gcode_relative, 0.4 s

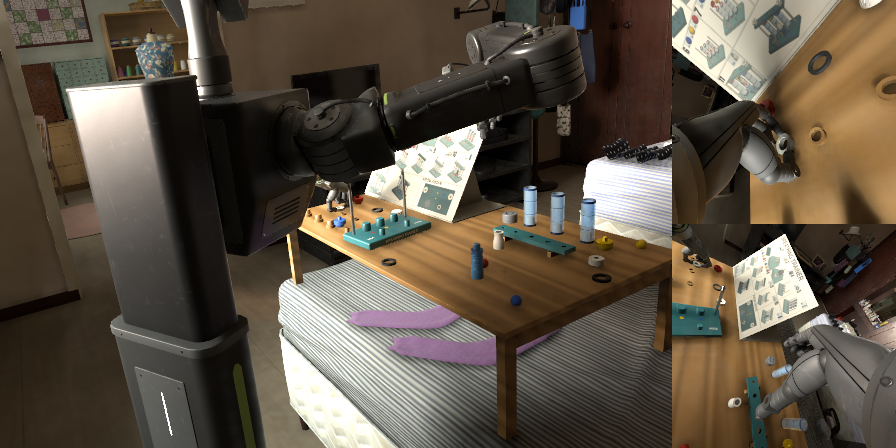R 538 -280 483, 0 0 -100, 94 34 0, 81, tips 13 -10 103, 18 89 104, 3 89 105, -11 90 102, -24 88 86. L 698 208 218, 6 17 -98, -95 32 0, 12, tips 14 -21 90, 15 -56 91, 5 -36 61, -8 -34 54, -18 -33 49. Base. Camera -618 -662 698, 79 53 -31, 53 -84 -10

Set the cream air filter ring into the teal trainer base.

T2 G91 G1 X0.0 Y0.0 Z0.0 A0.0 B0.0 C0.0 S8.2
T2 M100 (thumb) -0.2 1.2 0.3
T2 M100 (index) -0.6 -1.3 1.3
T2 M100 (middle) 1.0 -0.1 -3.4
T2 M100 (ring) 0.0 0.0 -1.2
T2 M100 (little) 1.1 -0.1 -1.7
